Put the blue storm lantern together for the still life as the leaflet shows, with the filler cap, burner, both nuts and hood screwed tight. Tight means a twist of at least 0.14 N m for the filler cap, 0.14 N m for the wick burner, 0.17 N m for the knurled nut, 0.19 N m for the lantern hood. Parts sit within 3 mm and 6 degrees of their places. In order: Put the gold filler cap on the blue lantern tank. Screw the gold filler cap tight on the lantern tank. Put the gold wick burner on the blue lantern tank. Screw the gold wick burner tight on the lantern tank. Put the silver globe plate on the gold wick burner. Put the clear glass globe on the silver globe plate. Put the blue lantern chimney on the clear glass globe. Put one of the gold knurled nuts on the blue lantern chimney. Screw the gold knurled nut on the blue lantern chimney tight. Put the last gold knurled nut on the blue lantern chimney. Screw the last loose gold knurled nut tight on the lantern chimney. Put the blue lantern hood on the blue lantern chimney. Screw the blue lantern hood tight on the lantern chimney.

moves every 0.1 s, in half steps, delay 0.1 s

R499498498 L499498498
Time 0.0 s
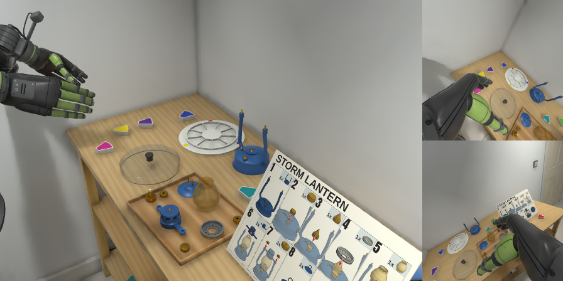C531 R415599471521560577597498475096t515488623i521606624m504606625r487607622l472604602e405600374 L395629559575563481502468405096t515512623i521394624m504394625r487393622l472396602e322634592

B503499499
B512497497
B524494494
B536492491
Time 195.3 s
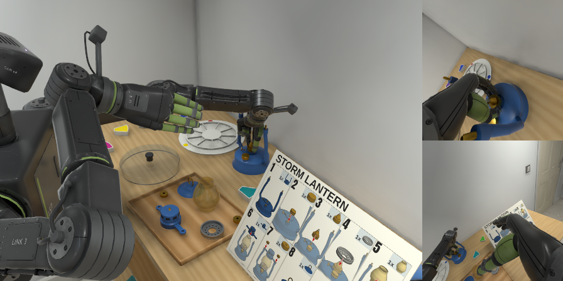C531 R473599455529560575594498465096t515488623i521606624m504606625r487607622l472604602e454599359 L526695566493599492513493401025t516474624i524436625m506434625r490457556l478458551e456637541

L496500499500520500500
L496500499500520500500
L497500500502520501500
L497500500502522501500
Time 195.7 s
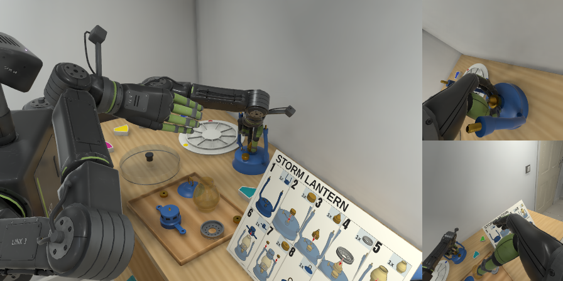C531 R473599455529560575594498465096t515488623i521606624m504606625r487607622l472604602e454599359 L526695565492599493499493400025t515474624i524436625m506434625r490457556l478458551e453637547

L496500502500520500500
L496500502500516500500
L496500502500512500500
hold
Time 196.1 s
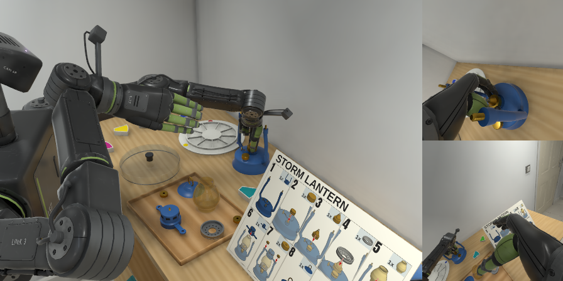C531 R473599455529560575594498465096t515488623i521606624m504606625r487607622l472604602e454599359 L526695565490599495484493402025t516475624i524436625m506434625r490457556l478458551e450637551

L496500502500502500500
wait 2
L496498502
L494496501
hold
L496496502
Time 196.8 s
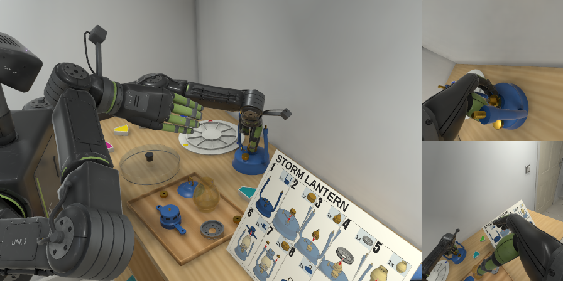C531 R473599455529560575594498465096t515488623i521606624m504606625r487607622l472604602e454599359 L526695565490599494483493402025t516475624i524436625m506434625r490457556l478458551e450637552

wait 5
Lt500490498i499504499m500505498
Lt500501500i500501500m500501500
Lt500502500i500498500m500498500
Lt500504500i500496500m500496500
Lt500503500i500495500m500495500
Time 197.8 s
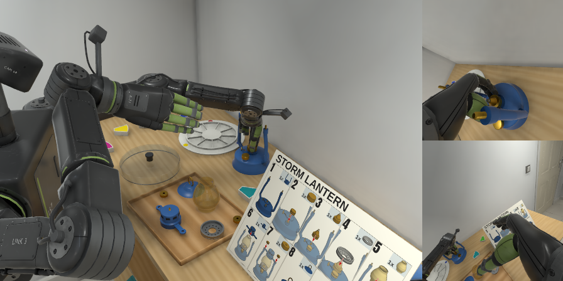C531 R473599455529560575594498465096t515488623i521606624m504606625r487607622l472604602e454599359 L526694566490599494483493402028t516477624i525435625m507433625r490457556l478458551e450637552

L498496499
hold
Lt499499500i500497500m500499500r500502504l500501503
Li499497500r500501503
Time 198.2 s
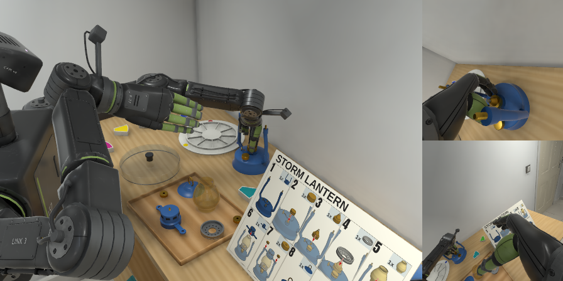C531 R473599455529560575594498465096t515488623i521606624m504606625r487607622l472604602e454599359 L526694566490599495483493402036t516480624i525430625m507428625r490457556l478458551e450637552

Lr500502507l501502506
L497494498r500500504l500501503
L497492498r500500503l500500503
L498484499r500500502l500500502
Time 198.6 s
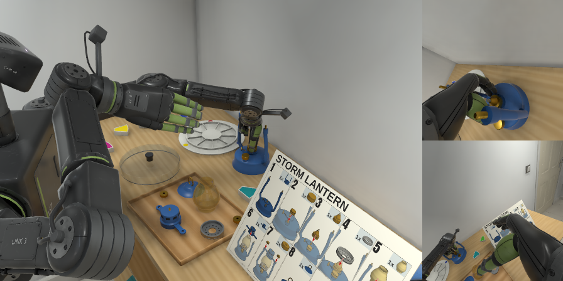C531 R473599455529560575594498465096t515488623i521606624m504606625r487607622l472604602e454599359 L526694566490599495483493402036t515479624i524428625m507428625r490459562l478460556e450636552

L497474498r500500502
L497476498t500501501r500500502
L497488498l501500501
Lr500501501
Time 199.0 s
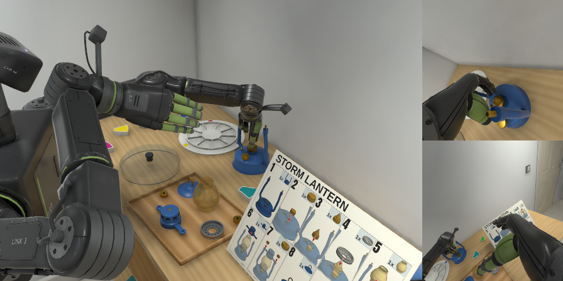C531 R473599455529560575594498465096t515488623i521606624m504606625r487607622l472604602e454599359 L526690566490599495483493402037t515479624i524428625m507428625r490459564l478460558e449635553

Lr500501501
Ll500501501
Lt500502500i500497500m500497500
hold
L498496499
hold
L498490499501498498500
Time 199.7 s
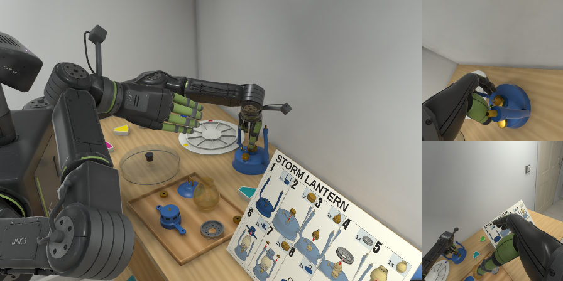C531 R473599455529560575594498465096t515488623i521606624m504606625r487607622l472604602e454599359 L526690566490599495483493402042t515481625i524425626m507425625r490460566l478461560e449635552

L498478499502494497500
L498472499504488495500
L497476498505484494500
L497482498506482492500
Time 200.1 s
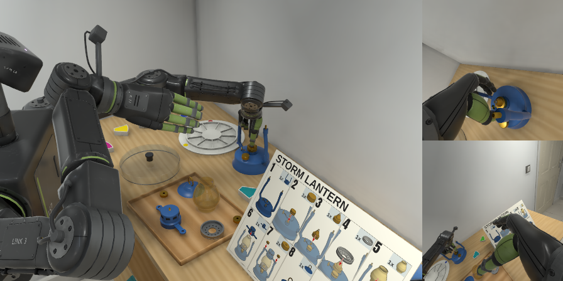C531 R473599455529560575594498465096t515488623i521606624m504606625r487607622l472604602e454599359 L526687566493600496488495401042t515482625i524425626m507425625r490460566l478461560e450633552

L498486496506484492500
L498486496505486494500
L497488498504488495500
L497490498502492497500
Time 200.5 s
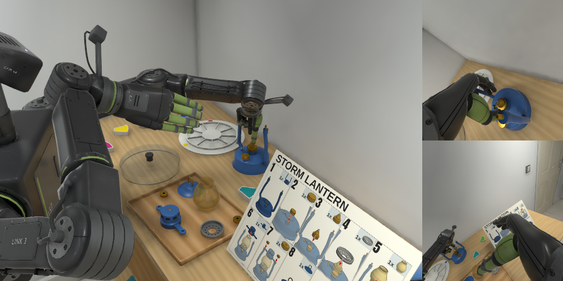C531 R473599455529560575594498465096t515488623i521606624m504606625r487607622l472604602e454599359 L526684565498600499500499400042t515482625i524425626m507425625r490460566l478461560e450633551

hold
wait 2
Lt500501500i500498500m500501500
Lt500507501i498491502m499510495
Lt500518501i496483501m498523480
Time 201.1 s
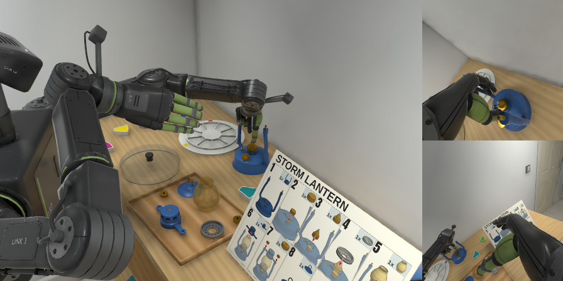C531 R473599455529560575594498465096t515488623i521606624m504606625r487607622l472604602e454599359 L526683565500600500503500400043t515482625i524423626m507426625r490460566l478461560e450632551

Lt500526499i495477499m499529461
Lt500523497i494479497m501519457
Li495487497m501507473
Lm501501489
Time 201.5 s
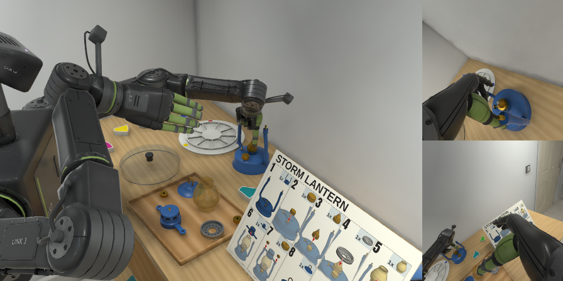C531 R473599455529560575594498465096t515488623i521606624m504606625r487607622l472604602e454599359 L526683565500600500503500400065t515507625i518399625m505456587r490460566l478461560e450632551

Lm500500497
Lm500500498
Lt501484502i500511502
Li500512502
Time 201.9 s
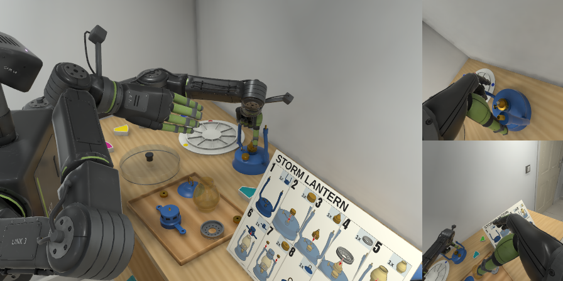C531 R473599455529560575594498465096t515488623i521606624m504606625r487607622l472604602e454599359 L526683565500600500503500400071t515511623i515395624m506456575r490460566l478461560e450632551

Lt500486501i500515501
Lt500491499i500511500
Lt500491500i500511500
Lt500488500i500511500
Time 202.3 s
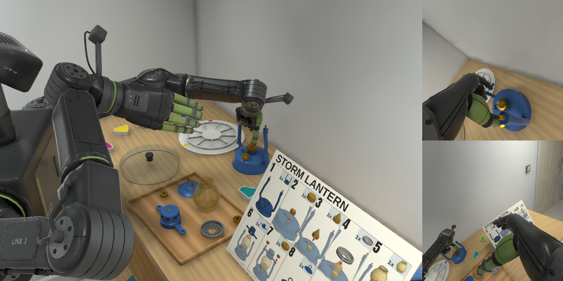C531 R473599455529560575594498465096t515488623i521606624m504606625r487607622l472604602e454599359 L526683565500600500503500400041t515491625i515415626m506456575r490460566l478461560e450632551

Lt500489500i500511500
Lt500491500i500511500
Lt500492500i500505500
Lt500498500i500506500
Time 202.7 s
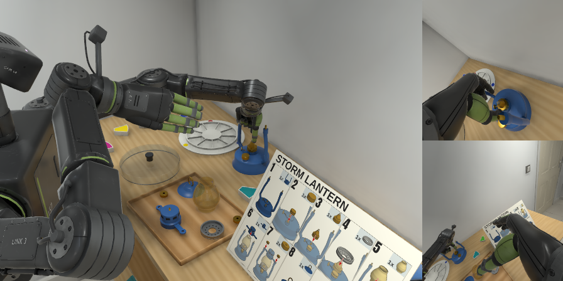C531 R473599455529560575594498465096t515488623i521606624m504606625r487607622l472604602e454599359 L526683565500600500503500400024t515480625i515427626m506456574r490460566l478461560e450632551

Lt500496500i500505500
Lt500497499i500505499
Lt501489498i501510498m500500498r500500498l501499498
Lt500499500i499500500m500501500r500500501l501500500
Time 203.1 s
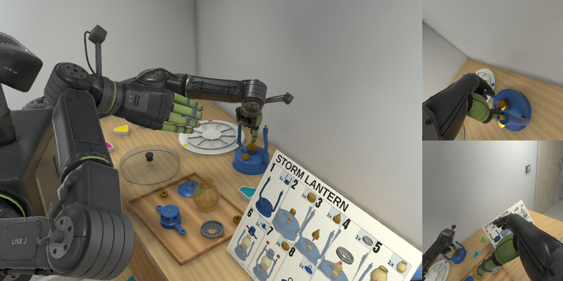C531 R473599455529560575594498465096t515488623i521606624m504606625r487607622l472604602e454599359 L526683565500600500503500400016t515475624i516432625m506456574r490460566l478461560e450632551

L497504498m500500501r500500501
L495516496i499496501m500500501
L495522496
L497522498
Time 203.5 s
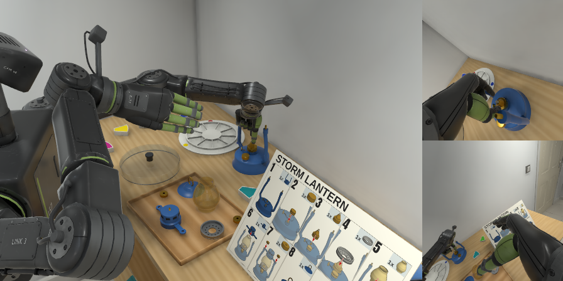C531 R473599455529560575594498465096t515488623i521606624m504606625r487607622l472604602e454599359 L526686565500600500503500400016t515475625i515432626m506457574r490460566l479461560e450633551

L498518499
L498518499
L498512499
L498504499
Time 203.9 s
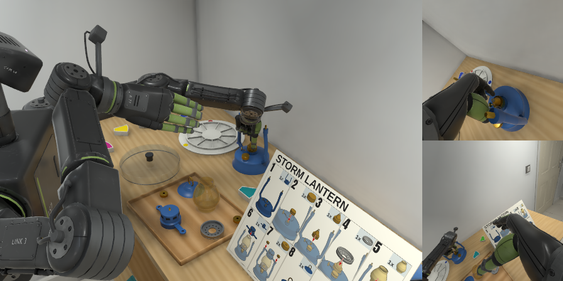C531 R473599455529560575594498465096t515488623i521606624m504606625r487607622l472604602e454599359 L526691565500600500503500400016t515475625i515432626m506457574r490460566l479461560e450636551

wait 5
L497496498
hold
L498496499
L498496499
hold
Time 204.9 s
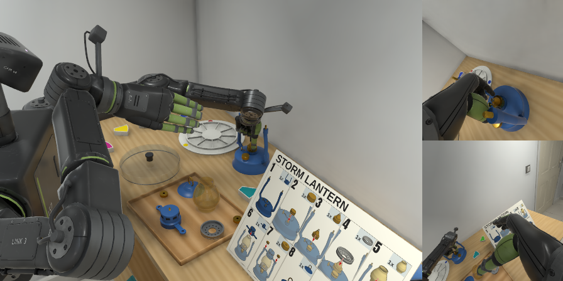C531 R473599455529560575594498465096t515488623i521606624m504606625r487607622l472604602e454599359 L526691565500600500503500400016t515475625i515432626m506457574r490460566l479461560e450636551

Lt500493500i500506500
hold
Lt499493500i500506500
Lt500495500i501506500
Lt500495500i500501500
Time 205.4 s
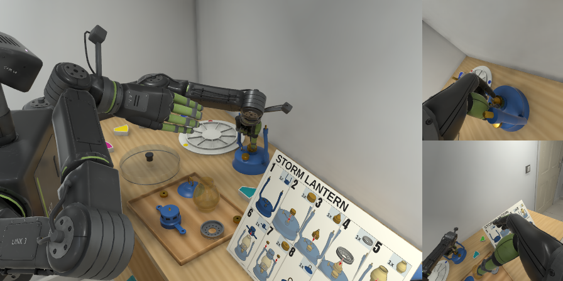C531 R473599455529560575594498465096t515488623i521606624m504606625r487607622l472604602e454599359 L526691565500600500503500400007t515468625i515437626m506457574r490460566l479461560e450636551

Lt501496498i501506498
Lt500492497i501510497m500500497r500500498l500500498
Lt501489496i502514496r500500497
Lm500500497l501500497
Li502512496m500500497r500500497
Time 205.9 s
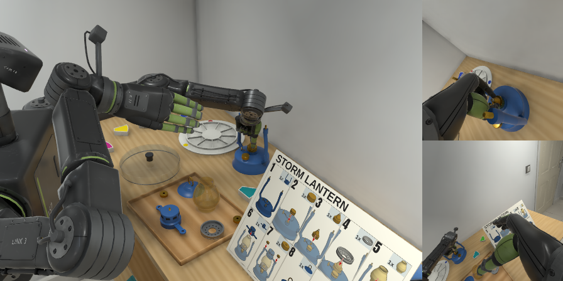C531 R473599455529560575594498465096t515488623i521606624m504606625r487607622l472604602e454599359 L526691565500600500503500400004t515467624i515439626m506456571r490460563l479461557e450636551

Lm500500497r500500497l501499497
Lm500500497
Lm500500497r500500497l500500498
Lm500500497l500500498
Lm500500497r500499497l500500498
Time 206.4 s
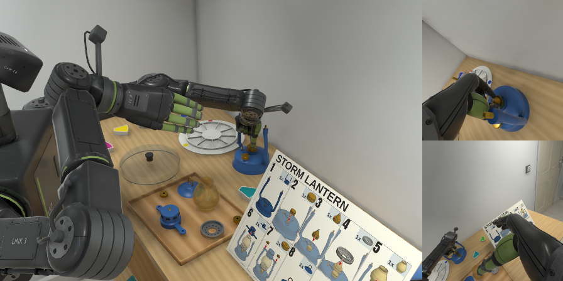C531 R473599455529560575594498465096t515488623i521606624m504606625r487607622l472604602e454599359 L526691565500600500503500400004t515467624i516439626m506456568r490460560l479460555e450636551

hold
Lm500500497r500499498l500499498
hold
hold
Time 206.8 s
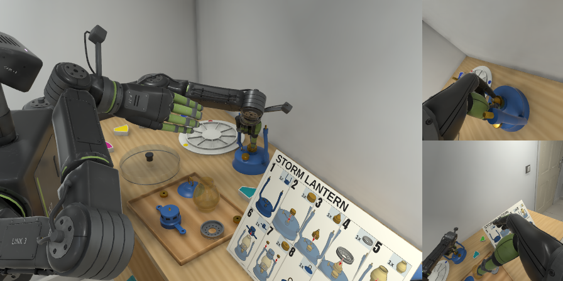C531 R473599455529560575594498465096t515488623i521606624m504606625r487607622l472604602e454599359 L526691565500600500503500400004t515467624i516439626m506456564r490459557l479460552e450636551

Lm500499499r500499499l500499499
hold
hold
Lr499499499
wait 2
Lt501494498i501506498m500500501r500501501l500500501
Lt500504500i500496500m500500502r501501502l500501502
Lt500505500i500495500m500500503r501501503
Ll501501502
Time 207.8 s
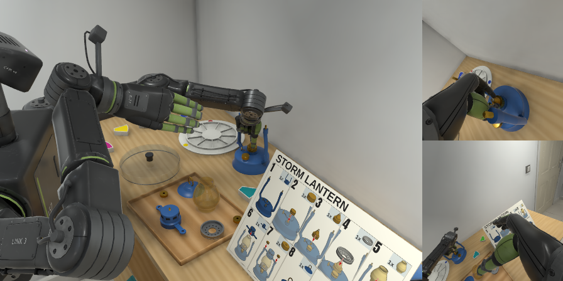C531 R473599455529560575594498465096t515488623i521606624m504606625r487607622l472604602e454599359 L526691565500600500503500400009t515469624i516436626m507455565r490459558l478459552e450636551

Lt501502500i499498500m500500502r500500502
Lm500501502r500500502l501500502
Lt501499500i499502500
Lt501494499i501506499m500500502
Lt501488498i502513498r500500501
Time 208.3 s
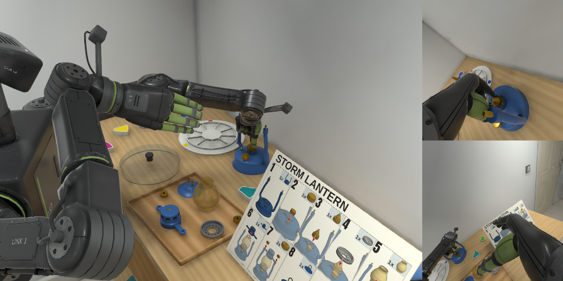C531 R473599455529560575594498465096t515488623i521606624m504606625r487607622l472604602e454599359 L526691565500600500503500400011t516471624i515434626m507456567r491459560l479460555e450636551

Lt500484497i502516497l500500501
Lt497487497i502515496
hold
Lt497487496i503514495m500500501r500500501
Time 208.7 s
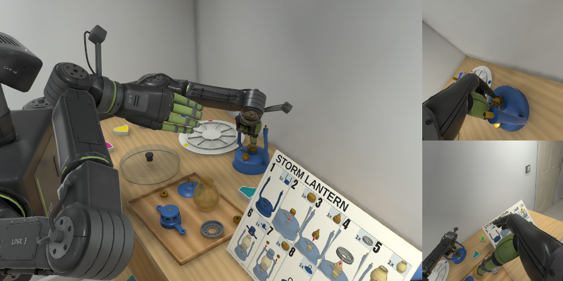C531 R473599455529560575594498465096t515488623i521606624m504606625r487607622l472604602e454599359 L526690565500600500503500400004t516466624i515439626m507455568r491459561l479460555e450636551

Li504514495
Lt497486496
Lt497485496i504515495
Lt498484497
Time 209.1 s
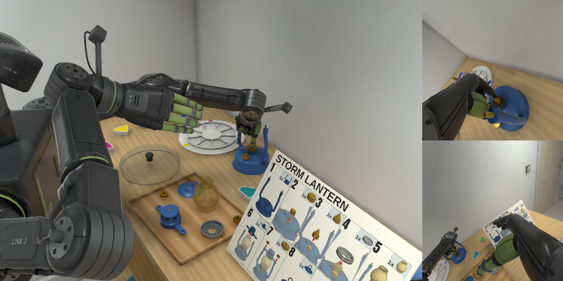C531 R473599455529560575594498465096t515488623i521606624m504606625r487607622l472604602e454599359 L526690565500600500503500400003t513465624i519440626m507455569r491459562l479460556e450636551

Li502515496
Lt501484497i500515496
Lt494499499i503501500
Lt493501499i504497500
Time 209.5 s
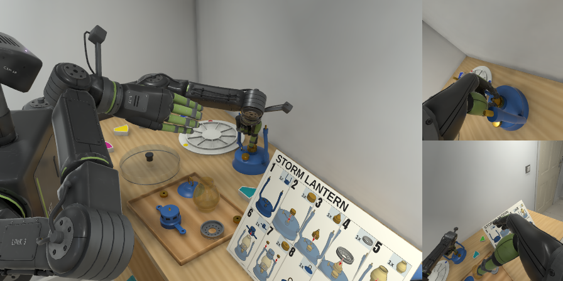C531 R473599455529560575594498465096t515488623i521606624m504606625r487607622l472604602e454599359 L526690565500600500503500400000t508462625i525445626m507455569r491459562l479460556e451636551

Lt494503499i504496500
Lt499505500i500494500
Lt507507500i494493500
Lt512506500i488494500
